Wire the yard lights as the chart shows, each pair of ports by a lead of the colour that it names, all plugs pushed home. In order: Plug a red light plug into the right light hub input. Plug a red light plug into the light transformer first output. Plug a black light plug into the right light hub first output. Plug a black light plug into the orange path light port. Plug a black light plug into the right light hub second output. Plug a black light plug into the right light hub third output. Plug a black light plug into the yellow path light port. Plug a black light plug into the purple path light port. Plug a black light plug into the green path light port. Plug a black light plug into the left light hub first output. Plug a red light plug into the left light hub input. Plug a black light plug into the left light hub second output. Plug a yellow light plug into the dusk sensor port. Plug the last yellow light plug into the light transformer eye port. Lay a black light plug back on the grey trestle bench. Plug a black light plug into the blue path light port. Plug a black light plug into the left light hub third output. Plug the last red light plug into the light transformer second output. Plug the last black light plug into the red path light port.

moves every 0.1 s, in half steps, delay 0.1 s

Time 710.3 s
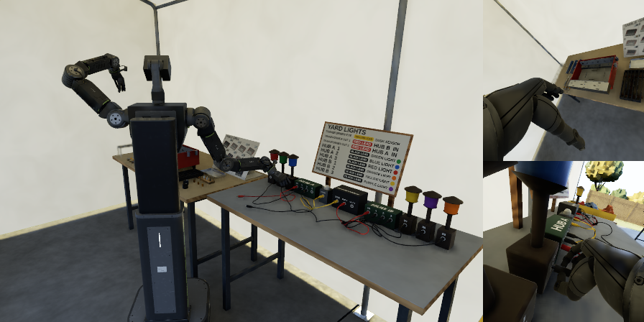C516 R572677723546587516556485419002t514528590i517548592m506537553r492536547l482535543e475631695 L315535764500600500506500400081t513510603i518411604m503410605r489410602l476412586e288512673

hold
R499500498t502506498i500493496
R497500499t501503499i500497498
Rt500499500i501500500
R497500497i501501500
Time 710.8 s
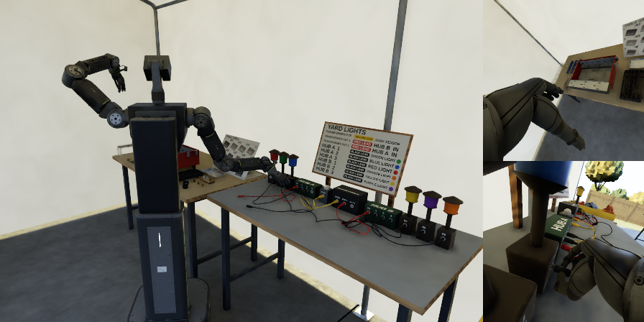C516 R571677723546587516556485419003t514527590i516548592m506537553r492536547l482535543e475631695 L315535764500600500506500400081t513510603i518411604m503410605r489410602l476412586e288512673

R496498493t500498500i500501500
R491496490t500498500i500502500
R485496486t500496501i500504500
R483496485t500494501i499508500m500499504r500500501l500500502
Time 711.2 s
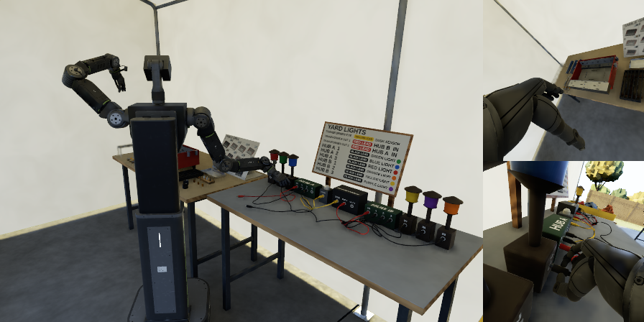C516 R570677722546587516556485419006t514525590i517550592m506537553r492536547l482535543e474631694 L315535764500600500506500400081t513510603i518411604m503410605r489410602l476412586e288512673

R484498484t500497500i498506500m500500505r500498505l500499503
R489498487m500500505r500499504l500498505
Ri498501500m500500505l500499503
R497500497m500500504r500498503l500500502
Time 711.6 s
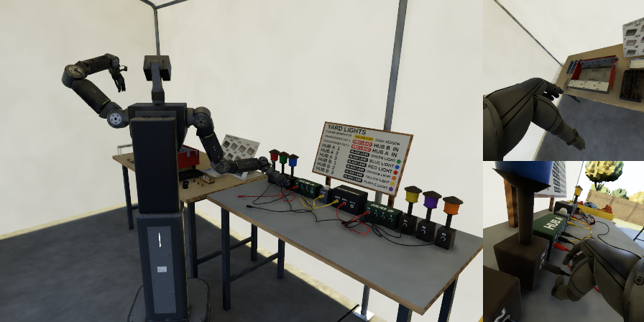C516 R568677720546587516556485419013t514521591i515557592m506537558r492535551l482533547e471633692 L315535763500600500506500400081t513510603i518411604m503410605r489410602l476412586e288512673

Rm500500503r500498503l501500501
Rl500500501
Rl500500501
Rr500501501l500500501
Rr500501501l501500502
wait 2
